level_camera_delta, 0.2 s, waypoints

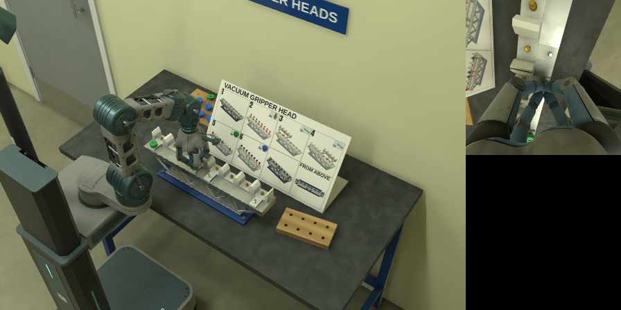R -183 1420 1366, 0 100 0, -94 0 -35, 8, tips 0 -13 157, 13 0 157, 0 13 157, -13 0 157. Base. Camera 1579, -2 71 70, 100 3 0

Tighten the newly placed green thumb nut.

R500503500500488500500t500500500i500500500m500499500r500500500 B500500500
